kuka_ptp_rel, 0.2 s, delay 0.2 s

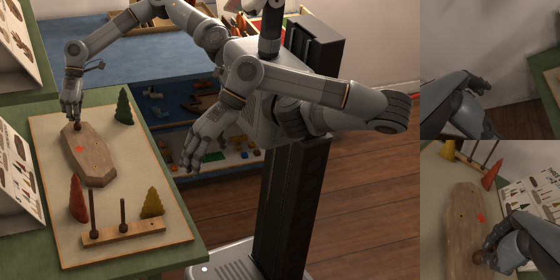R joints 58 97 -88 85 -30 48 95, 521 -408 100, -1 0 -100, 57 82 -1, 1, tips 16 37 123, 24 56 124, 6 53 123, -14 43 57. L joints 67 130 -29 140 109 -75 59, 414 313 418, 0 0 -100, -96 -28 0, 96, tips 17 13 122, 29 -106 123, 6 -107 125, -18 -107 121. Torso joints 628. Camera 963 1305 1297, -40 -70 -59, -89 46 5

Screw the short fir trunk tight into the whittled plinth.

R: PTP_REL {A1 0.17, A2 0.30, A3 -0.06, A4 0.46, A5 -0.81, A6 -0.68, A7 1.65}
R: GRIP(0.1)
L: PTP_REL {A1 0.02, A2 0.04, A3 -0.03, A4 -0.03, A5 0.02, A6 0.03, A7 -0.05}
